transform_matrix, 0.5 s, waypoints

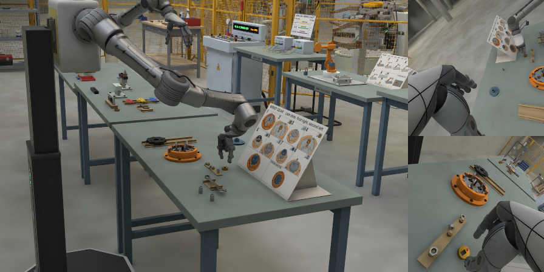R 576 -362 54, -1 2 -100, -15 99 2, 22, tips 14 24 134, 17 78 135, 7 47 80, -11 43 72. L 568 210 467, 0 0 -100, -64 77 0, 104, tips 9 10 133, 25 -112 135, 6 -113 135, -11 -113 131. Base. Camera -314 -2210 743, 38 88 -28, 92 -39 2
right matrix: -0.989 -0.149 -0.006 0.576 -0.149 0.989 0.018 -0.362 0.003 0.018 -1.000 0.054; gripper: 0.022; thumb: 0.014 0.024 0.134; index: 0.017 0.078 0.135; middle: 0.007 0.047 0.080; ring: -0.011 0.043 0.072
left matrix: -0.767 -0.641 0.000 0.568 -0.641 0.767 0.005 0.210 -0.003 0.003 -1.000 0.467; gripper: 0.104; thumb: 0.009 0.010 0.133; index: 0.025 -0.112 0.135; middle: 0.006 -0.113 0.135; ring: -0.011 -0.113 0.131
base: 0.000 0.000 0.000

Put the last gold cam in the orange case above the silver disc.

right matrix: -0.991 -0.136 -0.001 0.576 -0.136 0.991 0.016 -0.361 -0.001 0.016 -1.000 0.016; index: 0.016 0.078 0.135; middle: 0.007 0.047 0.081
left matrix: -0.767 -0.641 0.000 0.568 -0.641 0.767 0.003 0.210 -0.002 0.003 -1.000 0.467
